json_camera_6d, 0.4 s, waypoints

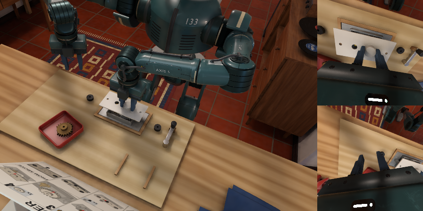R -309 -145 859, -11 63 77, 98 -5 18, 37. L -109 -1 837, -11 63 77, 92 36 -17, 30. Base. Camera 737, 11 -63 -77
{"right": {"position": [-0.309, -0.145, 0.859], "rotation": [-0.151, -0.776, 0.612, 0.983, -0.052, 0.177], "gripper": 0.037}, "left": {"position": [-0.109, -0.001, 0.837], "rotation": [0.385, -0.684, 0.619, 0.916, 0.363, -0.169], "gripper": 0.030}, "base": [0.000, 0.000, 0.000]}

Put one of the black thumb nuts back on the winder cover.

{"right": {"position": [-0.309, -0.145, 0.860], "rotation": [-0.143, -0.776, 0.614, 0.984, -0.045, 0.173], "gripper": 0.037}, "left": {"position": [-0.108, 0.001, 0.841], "rotation": [0.385, -0.684, 0.619, 0.916, 0.363, -0.168], "gripper": 0.000}, "base": [0.000, 0.000, 0.000]}
